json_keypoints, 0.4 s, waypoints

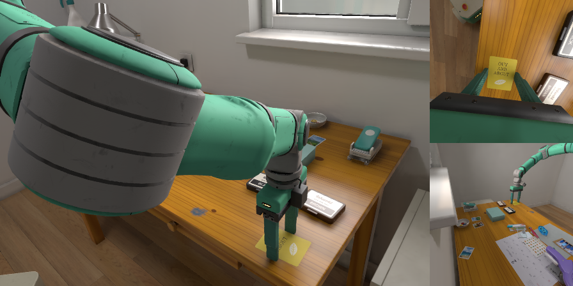R 518 -54 732, 0 0 -100, 64 77 0, 76. Camera 395 -535 1274, 0 87 -50, 99 -6 -10
{"arm": {"points": [518.0, -54.2, 852.1, 486.9, -90.6, 732.0, 548.4, -17.0, 732.1]}}

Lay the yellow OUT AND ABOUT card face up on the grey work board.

{"arm": {"points": [506.6, -43.4, 847.1, 476.4, -79.2, 727.1, 536.4, -7.5, 727.1]}}
